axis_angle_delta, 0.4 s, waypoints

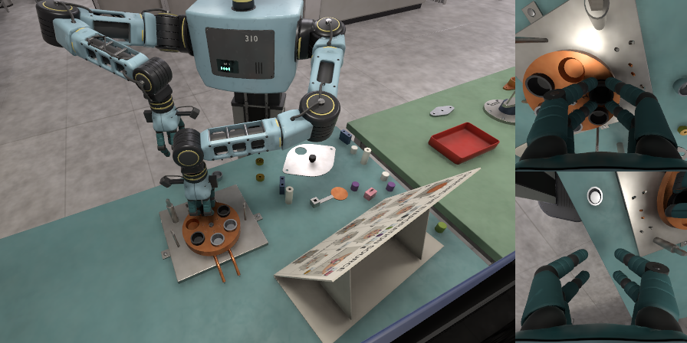R 343 -157 1011, 0 0 -100, 98 21 0, 35, tips 18 -25 131, 19 26 131, -19 26 131, -19 -26 131. L 477 -37 917, 0 0 -100, -98 -21 0, 9, tips 19 13 130, 19 -12 130, -19 -13 130, -19 14 130. Base. Camera 911 220 1555, -67 -16 -72, -20 98 -3

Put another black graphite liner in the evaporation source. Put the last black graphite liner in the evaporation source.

right position: -0.6 1.6 -1.6; rotation: -1.00 0.03 -0.05 0.1; gripper: 3.5; thumb: 0.0 0.0 0.0; index: 0.0 0.1 -0.1; middle: 0.0 0.0 0.0; ring: 0.0 0.0 0.0
left position: 0.0 0.0 -0.1; gripper: 0.8; thumb: 0.0 0.1 0.0; index: 0.0 -0.1 0.0; middle: 0.0 -0.1 0.0; ring: 0.0 0.1 0.0
base: 0.0 0.0 0.0
